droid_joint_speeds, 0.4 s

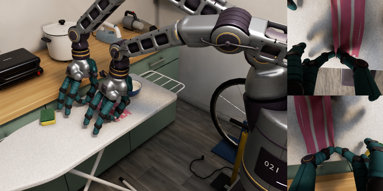R joints 61 39 -9 75 6 48 -71, 372 -907 913, 11 5 -99, 99 -2 11, 0, tips 0 -17 230, 37 124 232, 0 9 232, -37 125 232. L joints -65 90 10 45 -24 54 79, 358 -698 915, 10 -16 -98, -99 3 -11, 0, tips 0 18 232, 37 -124 233, 0 -9 232, -37 -124 232. Torso joints 163. Camera 963 127 1709, -58 -59 -56, -70 71 -2

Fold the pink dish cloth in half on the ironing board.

[0.02, -0.10, -0.01, 0.07, -0.02, 0.04, -0.03, 1.00, 0.000, 0.000, 0.000, 0.000, 0.000, 0.000, 0.000, 0.000, 0.000, 0.000, 0.000, 0.000, -0.02, -0.07, 0.02, 0.06, 0.03, 0.04, 0.02, 1.00, 0.000, 0.000, 0.000, 0.000, 0.000, 0.000, 0.000, 0.003, -0.003, 0.000, 0.000, 0.000, 0.000]
